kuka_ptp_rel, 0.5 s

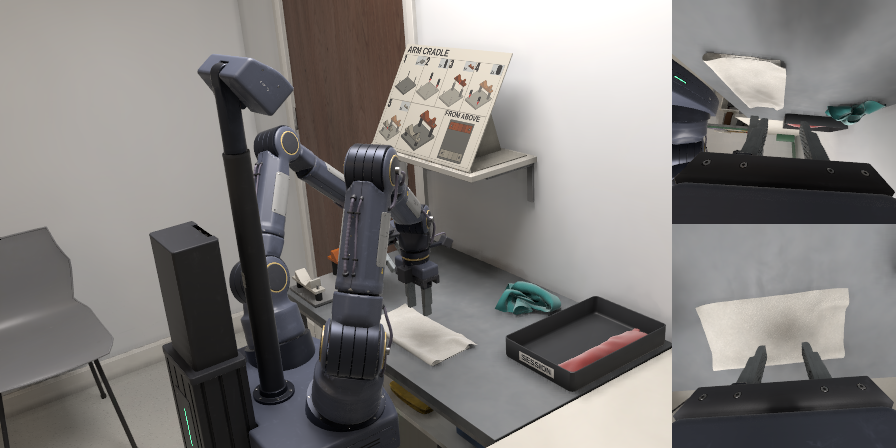R joints -54 40 -22 103 -3 51 38, 383 26 85, 0 0 -100, 0 -100 0, 49. L joints 17 30 -4 97 36 70 52, 453 194 118, 0 -81 -59, 100 0 0, 44. Torso joints 430. Base. Camera -540 -1269 913, 46 82 -35, 85 -52 -11

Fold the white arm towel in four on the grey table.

R: PTP_REL {A1 0.53, A2 3.09, A3 0.78, A4 -0.03, A5 0.56, A6 -2.90, A7 0.23}
